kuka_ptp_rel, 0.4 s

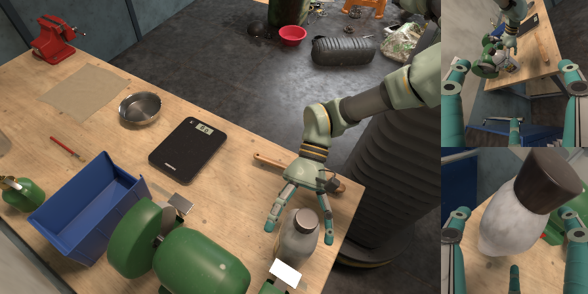R joints 108 -21 147 113 133 78 109, 614 -226 123, 79 17 -59, 21 -98 0, 142, tips 0 -82 147, 71 41 147, -71 41 147. L joints 38 46 -28 144 -131 76 -114, 402 69 273, 40 -81 -43, -92 -34 -21, 142, tips 0 82 147, 71 -41 147, -71 -41 147. Torso joints 479. Camera 866 -209 707, -47 -37 -80, -57 82 -4

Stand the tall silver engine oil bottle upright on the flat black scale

R: PTP_REL {A1 -0.43, A2 -0.07, A3 -0.18, A4 -0.59, A5 0.24, A6 -0.26, A7 0.35}
R: SET_thumb({thumb_x 0.0, thumb_y 3.9, thumb_z 0.0})
R: SET_index({index_x -3.0, index_y -1.9, index_z 0.0})
R: SET_middle({middle_x 3.0, middle_y -1.9, middle_z 0.0})
L: PTP_REL {A1 -0.19, A2 0.01, A3 -0.04, A4 -0.02, A5 -0.08, A6 -0.12, A7 -0.08}
SET_torso({t1 1.0})
